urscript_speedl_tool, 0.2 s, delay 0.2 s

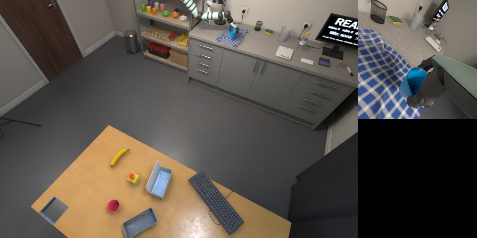R 662 1263 2258, 0 100 0, 96 0 -28, 66, tips 15 8 124, 24 89 125, 5 90 125, -14 83 122, -36 84 110. Base. Camera 1442, 0 80 59, 100 0 0

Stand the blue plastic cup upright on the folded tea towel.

speedl(in_tool([0.000, 0.000, 0.000, 0.00, 0.00, 0.00]), a=5)
rq_move(119)
set_thumb([0.000, 0.000, 0.000])
set_index([0.000, 0.000, 0.000])
set_middle([0.000, 0.000, 0.000])
set_ring([0.000, 0.000, 0.000])
set_little([0.000, 0.000, 0.000])
set_base([0.004, 0.006, 0.00])
